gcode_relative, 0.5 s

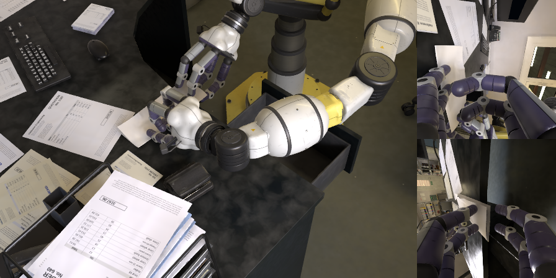R 600 -183 733, 75 -33 -57, -53 23 -82, 45, tips 29 -35 235, 29 35 234, -29 36 234, -29 -35 234. L 792 -227 853, -39 -90 -18, -6 -17 98, 44, tips 29 -41 152, 29 -110 237, -29 -111 236, -29 -34 156. Camera 1645 353 1938, -56 -27 -78, -36 93 -6

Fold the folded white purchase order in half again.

T1 G91 G1 X2.5 Y-1.2 Z-0.6 A0.0 B0.0 C0.0 S36.7
T1 M100 (thumb) 0.0 5.9 -0.1
T1 M100 (index) 0.0 -3.9 0.0
T1 M100 (middle) 0.0 -4.4 0.0
T1 M100 (ring) 0.0 5.0 -0.1
T2 G91 G1 X0.1 Y0.2 Z0.0 A0.0 B0.0 C0.0 S51.1
